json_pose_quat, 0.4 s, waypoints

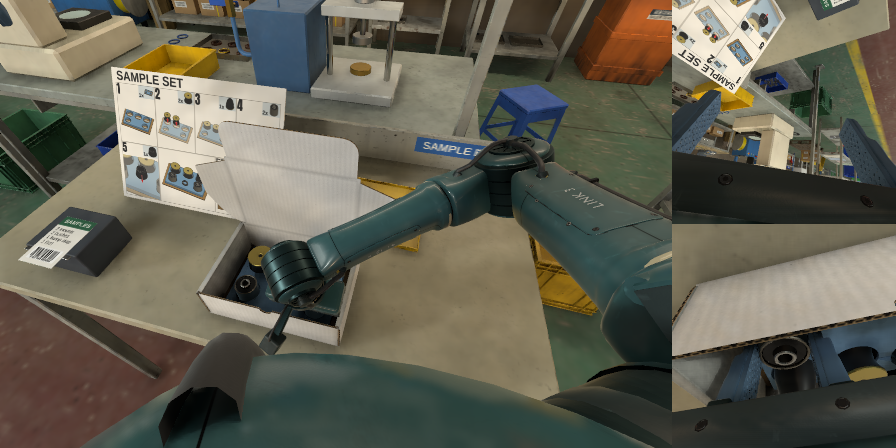R 365 -65 36, 26 -15 -95, 52 85 0, 40. L 562 264 457, 60 18 -78, -27 96 0, 110. Base. Head -17 49. Camera 103 -23 551, 63 -20 -75, -30 -96 0
{"right": {"position": [0.365, -0.065, 0.036], "rotation": [0.146, 0.268, 0.952, -0.040], "gripper": 0.040}, "left": {"position": [0.562, 0.264, 0.457], "rotation": [0.331, -0.130, 0.933, 0.049], "gripper": 0.110}, "base": [0.000, 0.000, 0.000], "head": [-0.301, 0.849]}

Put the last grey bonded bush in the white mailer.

{"right": {"gripper": 0.055}, "left": {"position": [0.562, 0.263, 0.456]}}
